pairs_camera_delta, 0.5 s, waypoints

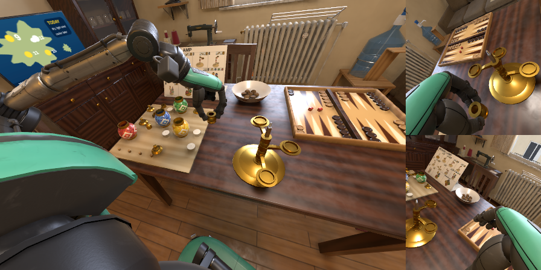R 446 -40 151, -25 57 78, -14 -82 55, 96, tips 15 -12 123, 21 106 124, 4 106 125, -13 107 122, -28 104 102. L 24 -58 384, 13 69 71, -93 33 -15, 19, tips 15 -28 125, 24 -63 126, 6 -61 125, -10 -43 56, -22 -42 51. Base. Head 35 37. Camera 477, -11 -69 -72

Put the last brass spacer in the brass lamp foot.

R: position x=+0 y=+0 z=+0 rotation rx=+0.0 ry=-0.1 rz=+0.1 thumb thumb_x=+0 thumb_y=+0 thumb_z=+0 | L: position x=+155 y=-8 z=-42 rotation rx=-1.5 ry=-10.5 rz=-12.8 grip=-15 thumb thumb_x=+2 thumb_y=-13 thumb_z=-3 index index_x=-1 index_y=+8 index_z=-2 middle middle_x=+0 middle_y=+4 middle_z=-2 ring ring_x=+0 ring_y=+0 ring_z=+0 little little_x=+0 little_y=+0 little_z=+0 | base forward=+0 left=+0 turn_left=+0.0
